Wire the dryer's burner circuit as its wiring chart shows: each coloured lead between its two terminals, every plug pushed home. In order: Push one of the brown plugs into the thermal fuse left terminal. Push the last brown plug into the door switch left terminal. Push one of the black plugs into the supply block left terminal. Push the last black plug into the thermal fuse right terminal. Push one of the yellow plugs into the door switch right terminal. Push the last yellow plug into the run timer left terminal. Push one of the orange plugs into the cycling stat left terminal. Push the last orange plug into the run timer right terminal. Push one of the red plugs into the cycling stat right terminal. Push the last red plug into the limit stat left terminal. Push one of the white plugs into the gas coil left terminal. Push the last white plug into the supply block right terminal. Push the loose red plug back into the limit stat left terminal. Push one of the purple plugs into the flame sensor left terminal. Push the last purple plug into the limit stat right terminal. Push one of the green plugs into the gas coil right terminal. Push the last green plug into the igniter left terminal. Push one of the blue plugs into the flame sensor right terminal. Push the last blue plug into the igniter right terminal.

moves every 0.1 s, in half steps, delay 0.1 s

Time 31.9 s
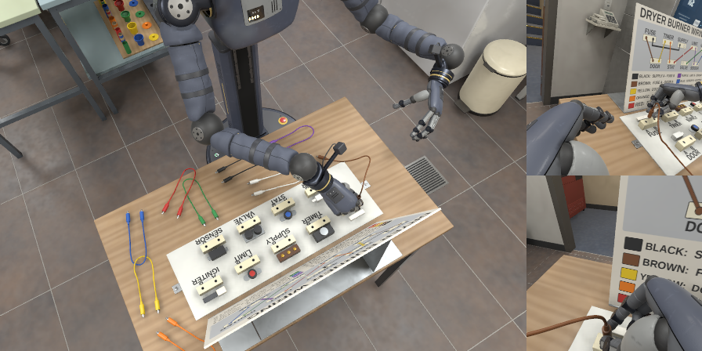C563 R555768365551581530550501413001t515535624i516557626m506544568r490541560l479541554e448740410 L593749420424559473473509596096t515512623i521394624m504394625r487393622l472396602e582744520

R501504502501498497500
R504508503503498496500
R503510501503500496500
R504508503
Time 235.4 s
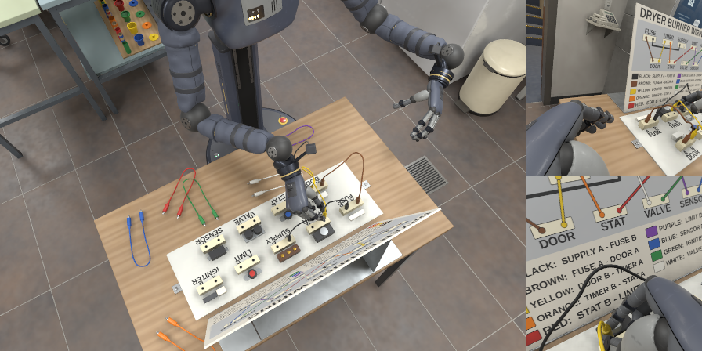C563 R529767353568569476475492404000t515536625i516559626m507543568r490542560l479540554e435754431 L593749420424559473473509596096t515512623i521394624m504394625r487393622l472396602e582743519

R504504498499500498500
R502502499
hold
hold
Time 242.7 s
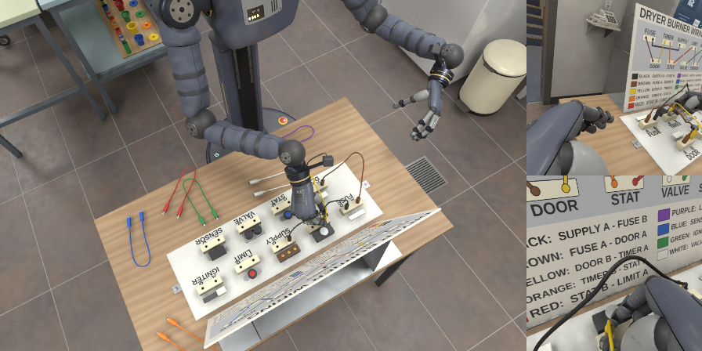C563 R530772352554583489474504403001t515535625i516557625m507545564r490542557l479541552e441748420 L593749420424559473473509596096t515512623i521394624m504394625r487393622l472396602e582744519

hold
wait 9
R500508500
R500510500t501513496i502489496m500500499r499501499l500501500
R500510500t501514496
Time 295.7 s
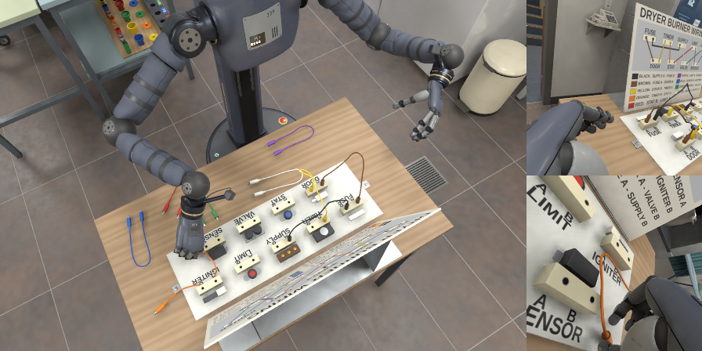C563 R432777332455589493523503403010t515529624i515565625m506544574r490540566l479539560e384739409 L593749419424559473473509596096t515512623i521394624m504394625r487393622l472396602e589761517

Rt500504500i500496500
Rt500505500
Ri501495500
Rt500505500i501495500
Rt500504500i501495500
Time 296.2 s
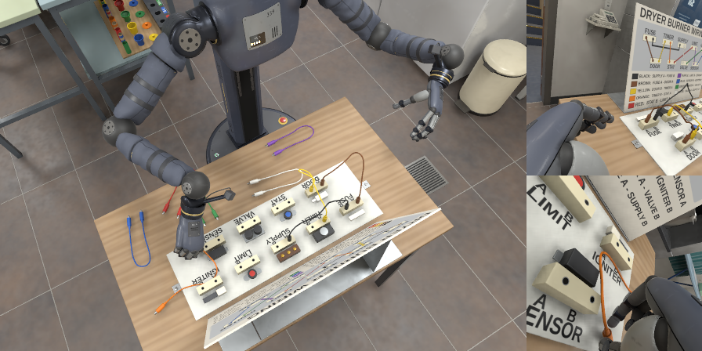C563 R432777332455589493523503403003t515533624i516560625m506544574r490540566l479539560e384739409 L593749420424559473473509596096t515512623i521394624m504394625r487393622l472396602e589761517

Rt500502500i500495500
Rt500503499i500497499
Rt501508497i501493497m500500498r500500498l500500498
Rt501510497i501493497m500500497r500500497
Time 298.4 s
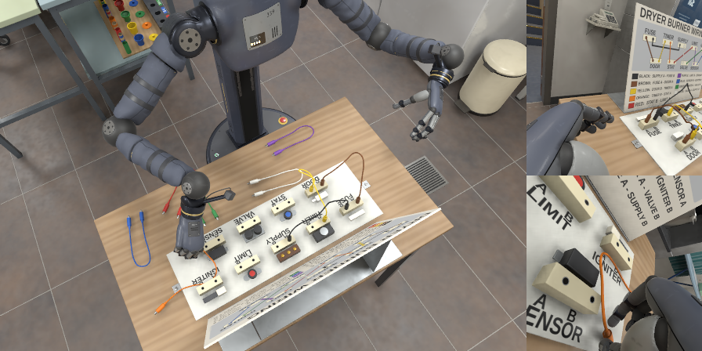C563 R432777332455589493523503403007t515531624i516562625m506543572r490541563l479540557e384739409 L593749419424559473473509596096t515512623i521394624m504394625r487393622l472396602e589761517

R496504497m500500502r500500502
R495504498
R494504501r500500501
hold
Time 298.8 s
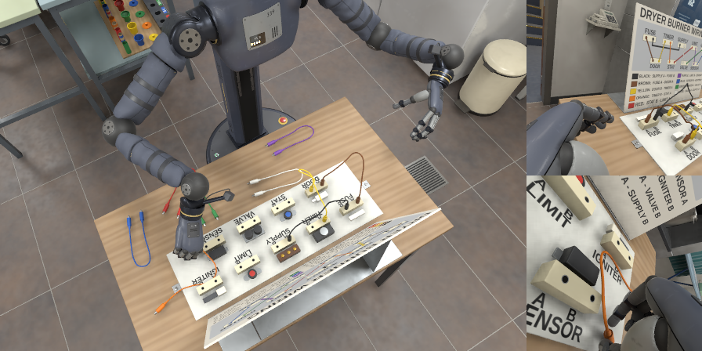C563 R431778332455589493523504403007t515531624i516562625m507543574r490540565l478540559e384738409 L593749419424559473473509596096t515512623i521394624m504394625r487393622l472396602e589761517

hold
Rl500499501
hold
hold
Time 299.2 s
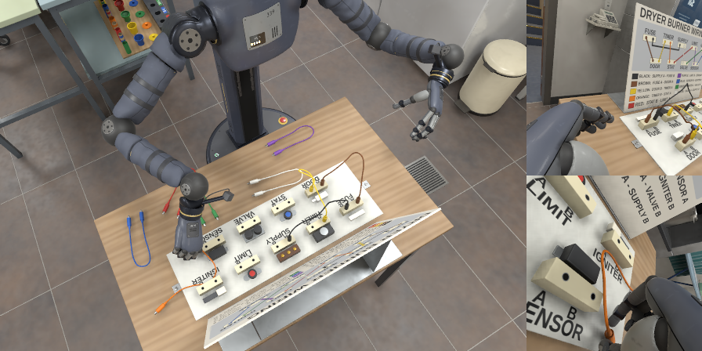C563 R431778332455589493523504403007t515531624i516562625m507543574r490540566l478539560e384738409 L593749419424559473473509596096t515512623i521394624m504394625r487393622l472396602e589761517

R497496499
R496496497
R496496497
hold
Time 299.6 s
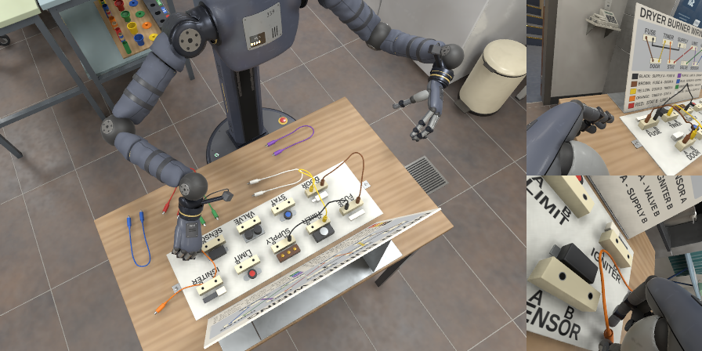C563 R431778332455589493523503403007t515531624i516562625m507543574r490540566l478539560e384738409 L593749420424559473473509596096t515512623i521394624m504394625r487393622l472396602e589761517

hold
hold
hold
hold
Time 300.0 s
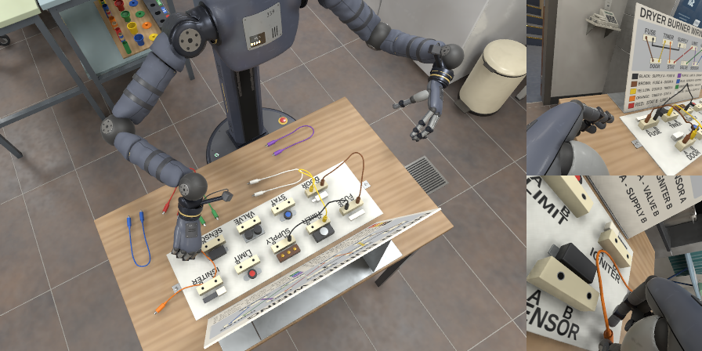C563 R431778332455589493523503403007t515531624i516562625m507543574r490540566l478539560e384738409 L593749419424559473473509596096t515512623i521394624m504394625r487393622l472396602e589761517

hold
hold
hold
hold
R498498501
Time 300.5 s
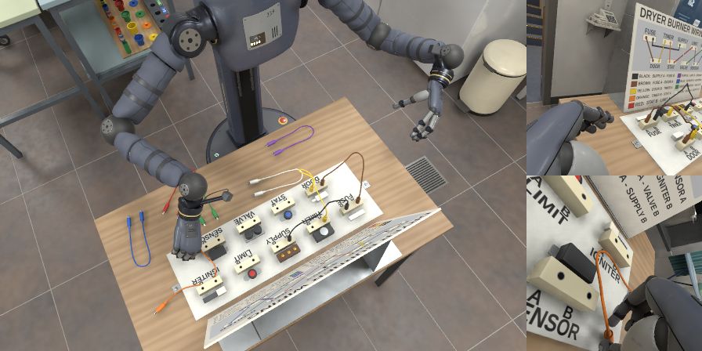C563 R431778332455589493523503403007t515531624i516562625m507543574r490540566l478539560e384738409 L593749419424559473473509596096t515512623i521394624m504394625r487393622l472396602e589761517

R496496502
hold
hold
hold
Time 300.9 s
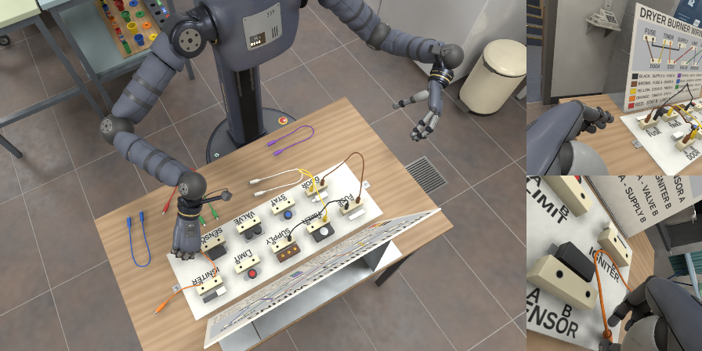C563 R430777332455589493523503403007t515531624i516562625m507543574r490540566l478539560e383737409 L593749420424559473473509596096t515512623i521394624m504394625r487393622l472396602e589761517

hold
hold
hold
hold
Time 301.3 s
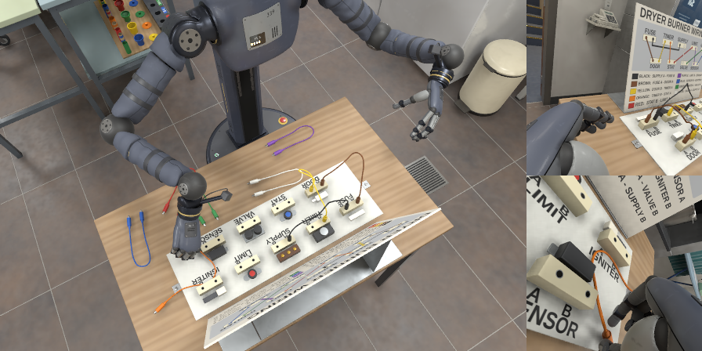C563 R430777332455589493523504403007t515531624i516562625m507543574r490540566l478539560e383737409 L593749419424559473473509596096t515512623i521394624m504394625r487393622l472396602e589761517

hold
hold
hold
Rt500505500i500496500
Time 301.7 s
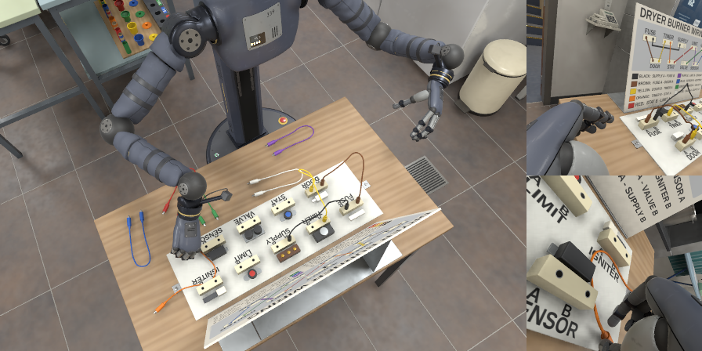C563 R430777332455589493523503403007t515531624i516562625m507543574r490540566l478539560e383737409 L593749419424559473473509596096t515512623i521394624m504394625r487393622l472396602e589761517

hold
Ri500496500
Rt500504500i500496500
Rt500504500i500496500
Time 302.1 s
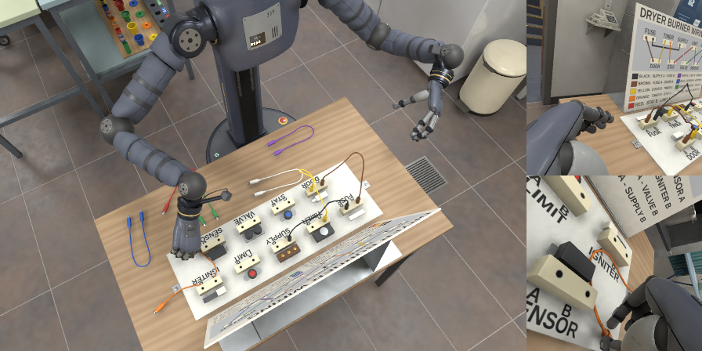C563 R430777332455589493523503403001t515535624i516558625m507543574r490540566l478539560e383737409 L593749419424559473473509596096t515512623i521394624m504394625r487393622l472396602e589761517

Rt500504500i500495500
Rt500505500i500495500
Rt500505500i500495500
Rt500502499
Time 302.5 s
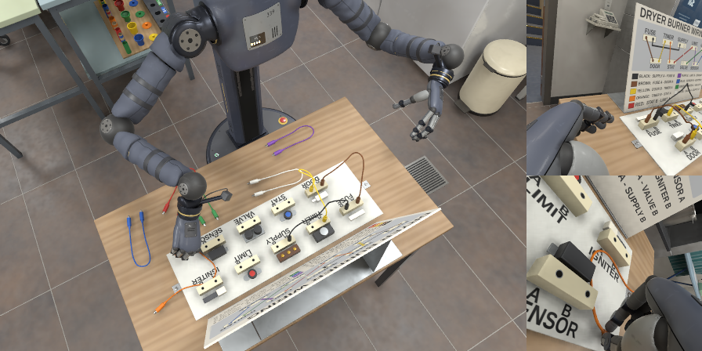C563 R430777332455589493523503403000t515541625i516553626m507543574r490540566l478539560e383737409 L593749419424559473473509596096t515512623i521394624m504394625r487393622l472396602e589761517

Rt501507497i502491497m500500498r500500499l501501498
Rt501510497i502490497m500500497r500500497
Rt501508498i501494498m500500497l501501497
Rt501506499i500498499m500500497r500500497
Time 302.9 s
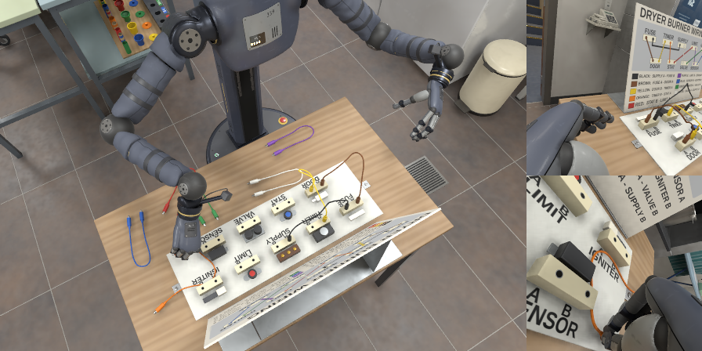C563 R430777332455589493523503403000t515540624i518549625m507543572r490540564l479540558e383737409 L593749419424559473473509596096t515512623i521394624m504394625r487393622l472396602e589761517

Rt501508498i501494498r500501498l500500498
Rt501511497i501491497m500500497r500500497l500500498
Rm500500497r500500497l500500498
Rt501508497i501492497m500500497r500500497l500501498
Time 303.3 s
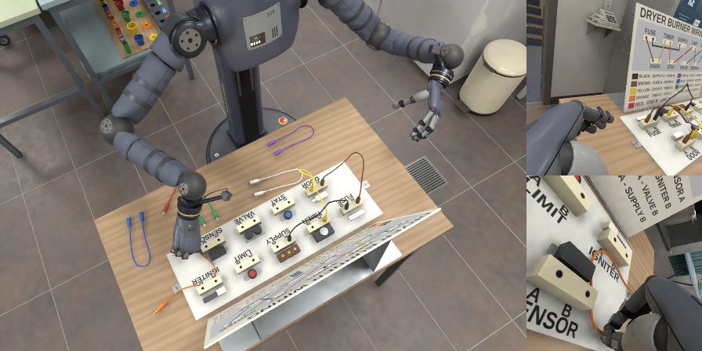C563 R430777332455589493523503403000t514542625i517551625m507543568r490540561l479540555e383737409 L593749419424559473473509596096t515512623i521394624m504394625r487393622l472396602e589761517

Rt501506498i501494498m500501498r500501499
Rt501503499i500498499m500500501r500501501l500500501
Rt501502499i500501500m500500504r500500503l501499503
Rm500500506r500499504l501499504
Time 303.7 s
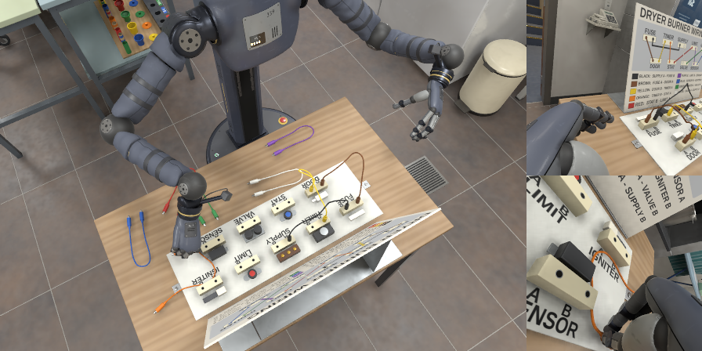C563 R430777332455589493523503403000t514540625i517550625m507544568r490541561l478540555e383737409 L593749419424559473473509596096t515512623i521394624m504394625r487393622l472396602e589761517

Rt501503499m500500505r500499504
Rr500500503l500499502
Rm500500502r500500502l500500502
hold
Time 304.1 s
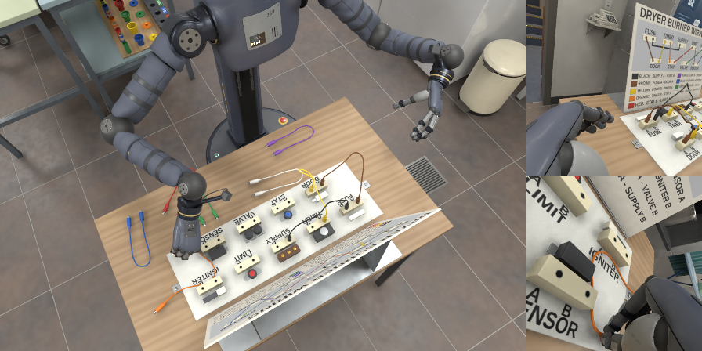C563 R430777332455589493523503403000t514539625i517550625m507544573r490540565l479539558e383737409 L593749419424559473473509596096t515512623i521394624m504394625r487393622l472396602e589761517

Rr500500501l500500501
hold
hold
hold
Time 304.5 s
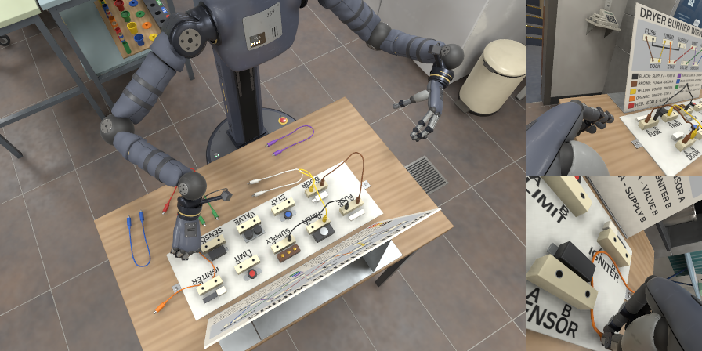C563 R430777332455589493523503403000t514539625i517550625m507544574r490540566l479539560e383737409 L593749419424559473473509596096t515512623i521394624m504394625r487393622l472396602e589761517

hold
hold
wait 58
Rt501504499
hold
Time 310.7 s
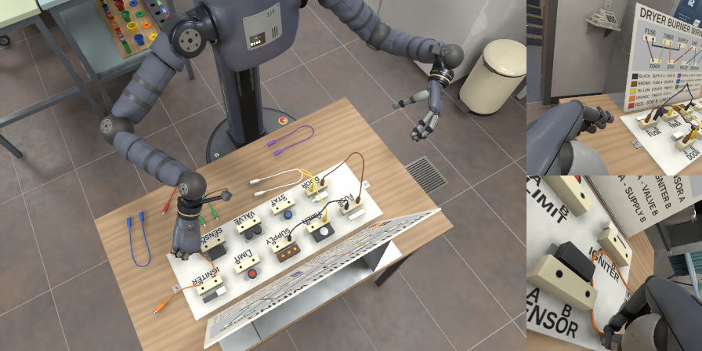C563 R430777332455589493523503403000t514540625i517550625m507544574r490540566l479539560e383737409 L593749419424559473473509596096t515512623i521394624m504394625r487393622l472396602e589761517

hold
Ri500499500
Rt501504499
Rt501507499i500497499
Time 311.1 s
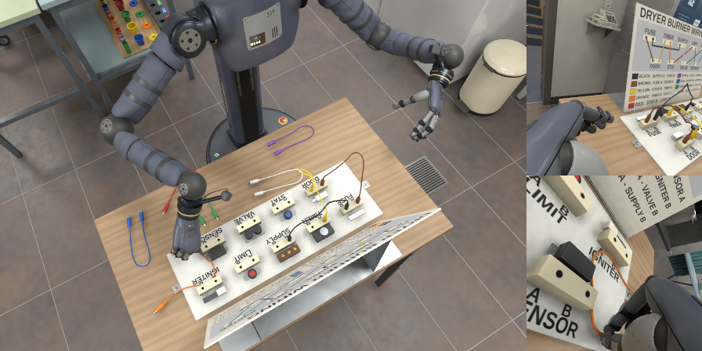C563 R430777332455589493523503403000t514540625i517551625m507544574r490540566l479539560e383737409 L593749419424559473473509596096t515512623i521394624m504394625r487393622l472396602e589761517

Rt501512497i501491497m500500497r500500497l501500497
Rt501511497
Rt501508498i501493498m500500497r500500497
Rt502506498i501494498m500500497r500500497l500500498
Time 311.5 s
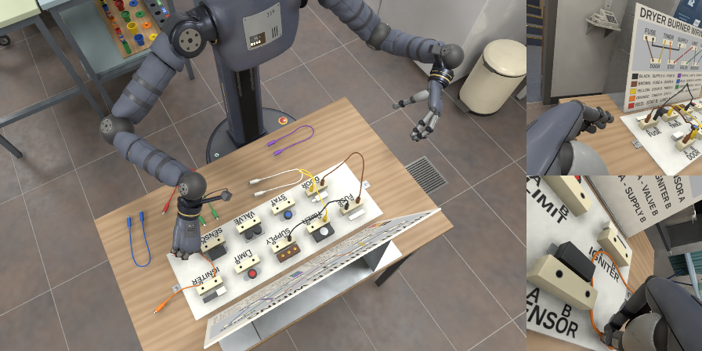C563 R430777332455589493523503403000t514542625i517551625m507544571r490540563l479539557e383737409 L593749419424559473473509596096t515512623i521394624m504394625r487393622l472396602e589761517

Rt502505498i501496498r500501498l500501499
Rt501504498i500497499m499500500r500501500
Rt501502499i500501500m500500503r500500502l500500502
Ri500501500m500500504r500500503l500499503
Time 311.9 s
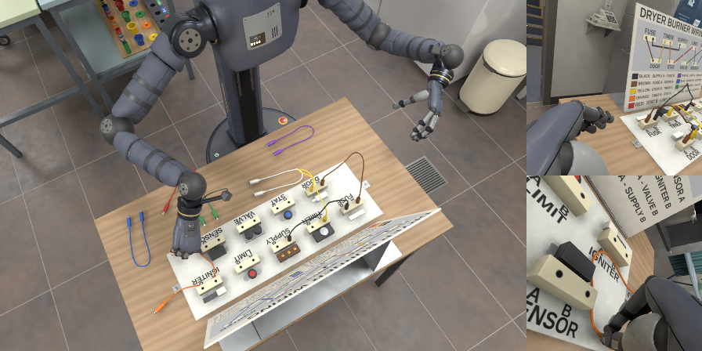C563 R430777332455589493523503403000t514540625i517550625m506544570r490541562l479540556e383737409 L593749419424559473473509596096t515512623i521394624m504394625r487393622l472396602e589761517

Rr500500503
Rm500500502l500500502
Rr500500502
Rm500500501
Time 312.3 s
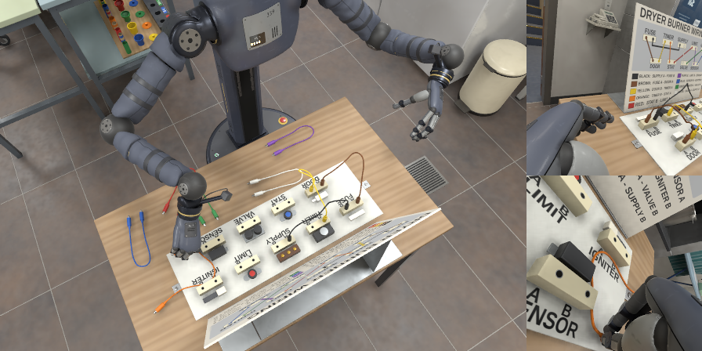C563 R430777332455589493523503403000t514540625i517550625m506544573r490541565l479539559e383737409 L593749419424559473473509596096t515512623i521394624m504394625r487393622l472396602e589761517

Rm500500501
hold
hold
R500494500496500511500
R500490500492500520500t501500500i499504501
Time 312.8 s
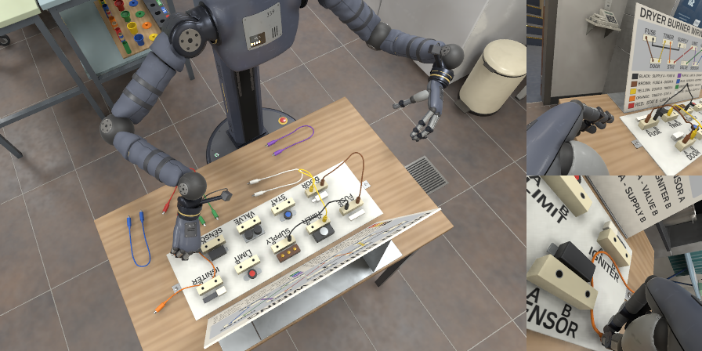C563 R430777332454589492523503403000t514540625i517550625m506544574r490540566l479539559e384738409 L593749419424559473473509596096t515512623i521394624m504394625r487393622l472396602e589761517

R500492500492500524500t501494500i499510501
R497498499492500524500t501490500i498514501
R497502499490500525500i498515501
R496506500490500525500t500494499
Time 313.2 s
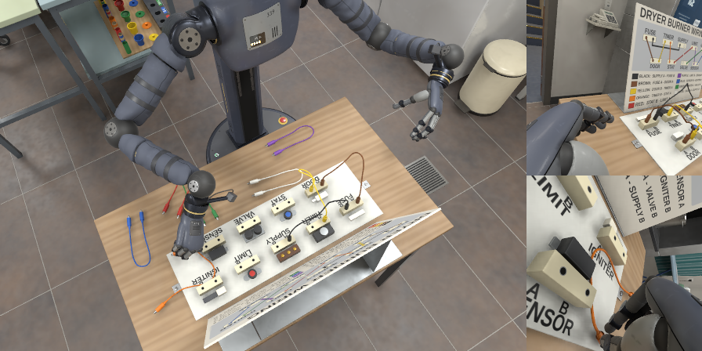C563 R429776331440579487523501403003t515533625i516559627m506544574r490540566l479539559e387740407 L593749419424559473473509596096t515512623i521394624m504394625r487393622l472396602e589761517

R494506501492498524500i500503499
R494506501491498522500
R494506501489500523500i500499499
R494506501491500522500
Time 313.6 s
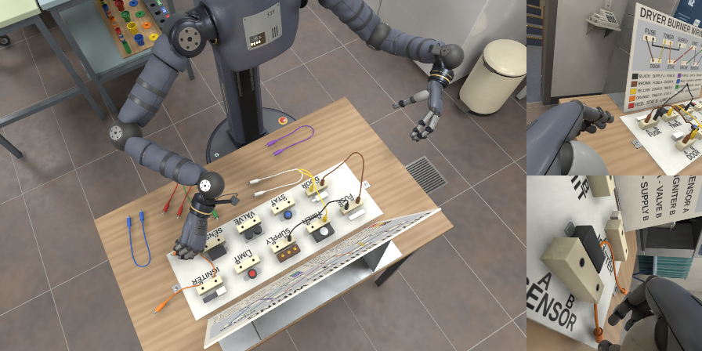C563 R428776331427566481524498403009t515529624i515564626m506544574r490540566l479539559e389742407 L593749420424559473473509596096t515512623i521394624m504394625r487393622l472396602e589761517

R496502502493500514500
R498500501498500505500
hold
hold
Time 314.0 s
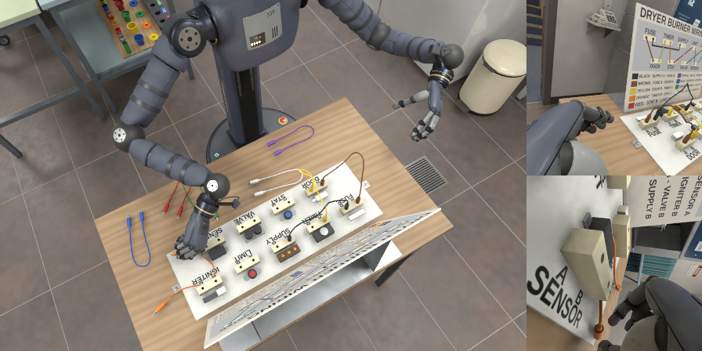C563 R427776331422559479524496403009t515529624i515564625m506544574r490540566l479539559e390743407 L593749420424559473473509596096t515512623i521394624m504394625r487393622l472396602e589761517

R499504503502498495500
R499506503505494487500
R497504504505492482500
R496504502505492482500
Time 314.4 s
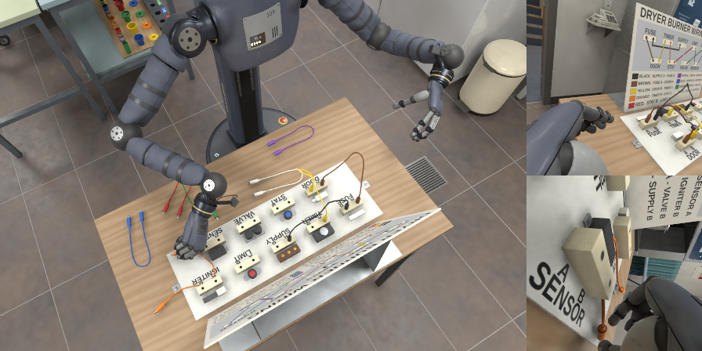C563 R427778332428565478527497404009t515529624i515564625m506544574r490540566l479539559e387741408 L593749419424559473473509596096t515512623i521394624m504394625r487393622l472396602e589761517

R496504502504492485500
R500504500504494485500
R499506498
R500508500
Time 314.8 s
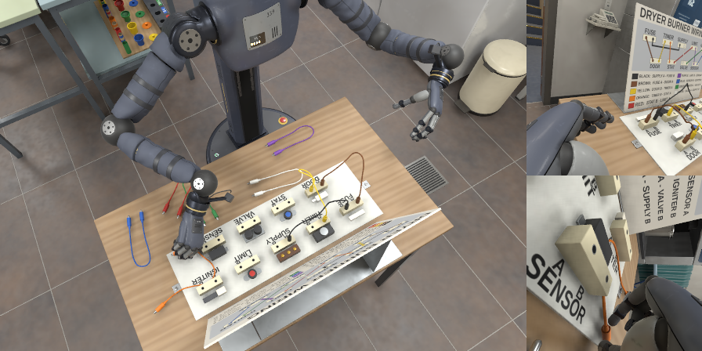C563 R427779332435572477531496405009t515529624i515564625m506544574r490540566l479539559e383738410 L593749420424559473473509596096t515512623i521394624m504394625r487393622l472396602e589761517

R500506500
hold
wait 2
Rt500504500i500495500
hold
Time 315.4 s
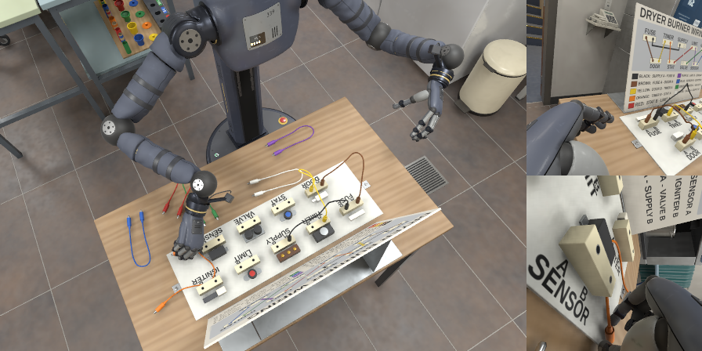C563 R427780332435572477530497405008t515530624i515563625m506544574r490540566l479539559e383739410 L593749419424559473473509596096t515512623i521394624m504394625r487393622l472396602e589761517

Ri501495500
Rt500503500i501495500
Rt500503500i501495500
Rt500503500i500496500
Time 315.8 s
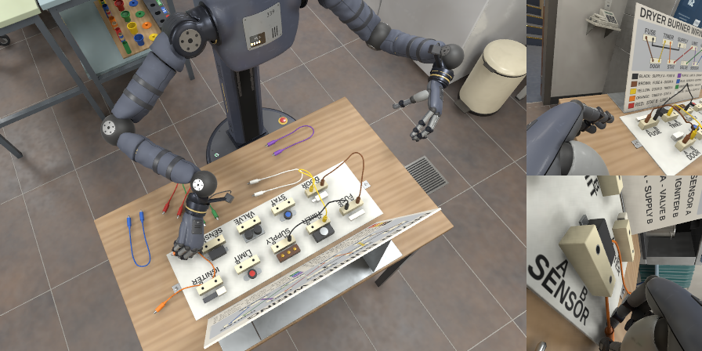C563 R427780332435572477530496405002t515533624i516558626m506544574r490540566l479539559e383739410 L593749420424559473473509596096t515512623i521394624m504394625r487393622l472396602e589761517

R500500500i500496498
Rt501507498i501492497m500500497r500500497l500500498
Rt501506498i501494498l501500497
Ri501495499m500500497
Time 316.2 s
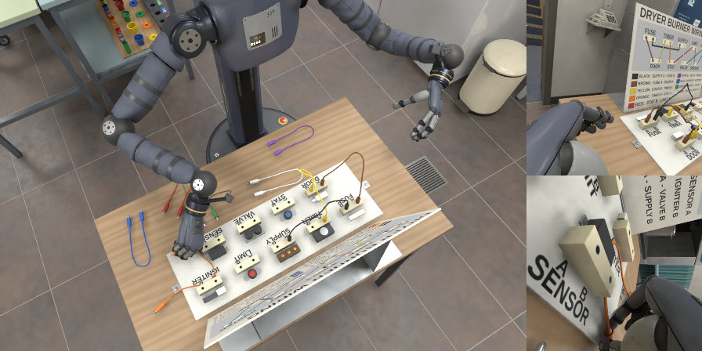C563 R427780332435572477530497405001t515534624i516556625m506544573r490540564l479539558e383739410 L593749419424559473473509596096t515512623i521394624m504394625r487393622l472396602e589761517

Rt500505499m500500497r500500497l500500498
Rm500500497l500501498
Rr499501498
hold
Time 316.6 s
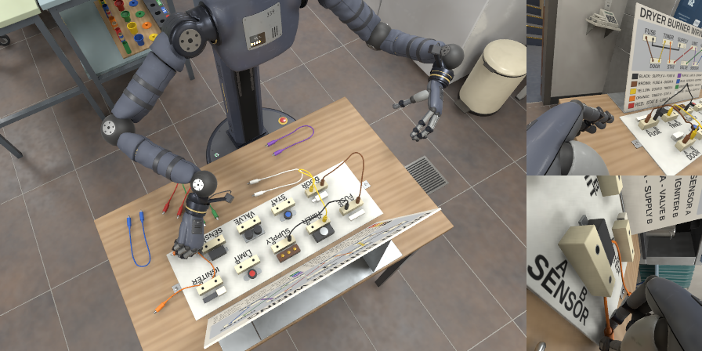C563 R427780332435572477530496405002t515534625i516557626m506544569r490541561l479540555e383739410 L593749420424559473473509596096t515512623i521394624m504394625r487393622l472396602e589761517

hold
R500498500
R496492502
R495484503
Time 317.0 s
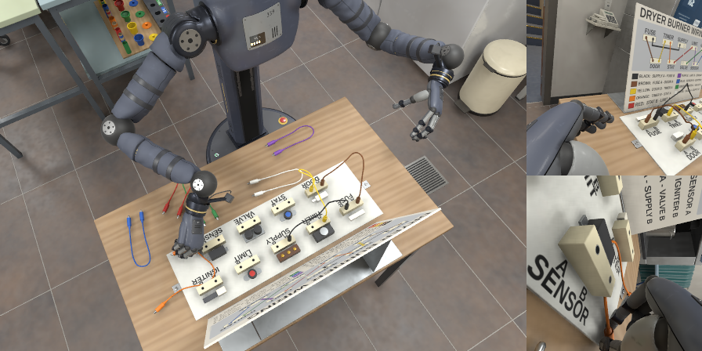C563 R427780332435572477530497405001t515534625i516557626m506544569r490541561l479540555e383738410 L593749419424559473473509596096t515512623i521394624m504394625r487393622l472396602e589761517

R495480503
R495482503
R496490502
hold
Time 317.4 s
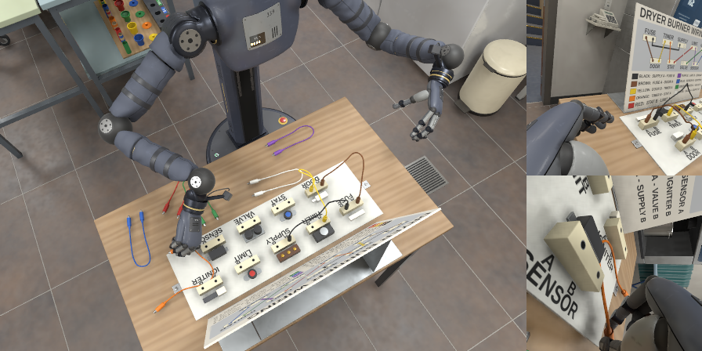C563 R425776332435572477530496405001t515534625i516557626m506544569r490541561l479540555e381736410 L593749420424559473473509596096t515512623i521394624m504394625r487393622l472396602e589761517

hold
hold
R500496500e496490497
R500488500e496482497 Le497494499
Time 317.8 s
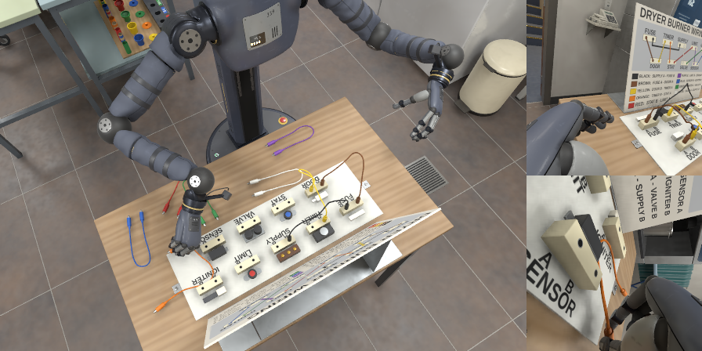C563 R425775332435572477530497405001t515534625i516557626m506544569r490541561l479540555e381736410 L593749419424559473473509596096t515512623i521394624m504394625r487393622l472396602e589761517

R500480500e497478499 L500502500e494488501
R502474499e500474500 Le491482504
R502470499e500470500 Le489478505
R500466500e498466501 Le489474505
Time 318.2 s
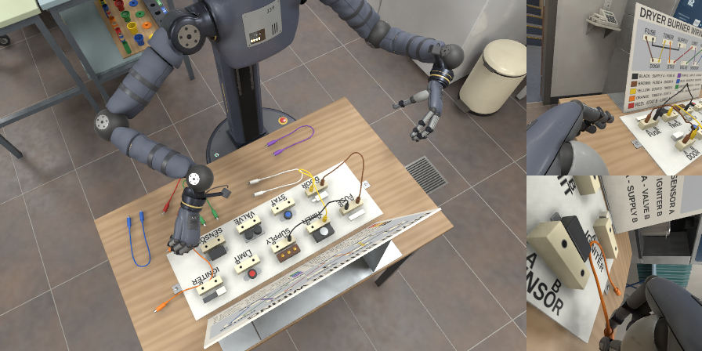C563 R425770332435572477530496405001t515534625i516557626m506544569r490541561l479540555e381730410 L593749419424559473473509596096t515512623i521394624m504394625r487393622l472396602e588757518

R500462500e498462501 Le487472504
R500460500e498458501 Le487470504
R500460500e498458501 Le487470504
R501460502e498460501 Le488470503
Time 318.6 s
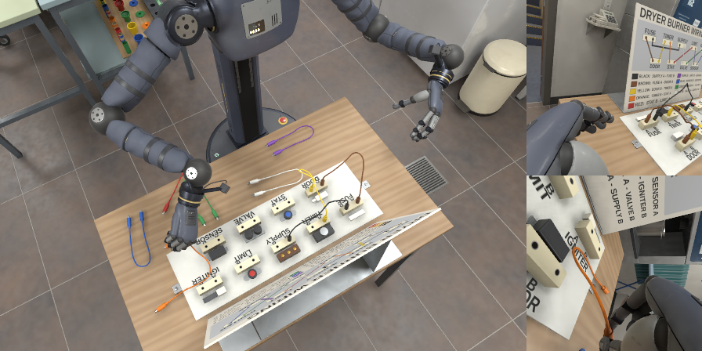C563 R425762332435572477530496405001t515534625i516557626m506544569r490541561l479540555e381721410 L593749419424559473473509596096t515512623i521394624m504394625r487393622l472396602e585751519

R501462502e498462501 Le490472503
R500466500t501505498e498466501 Le490474503
R500472500e499472503 L500498500e491478500
R500478500e499478503 Le494482501
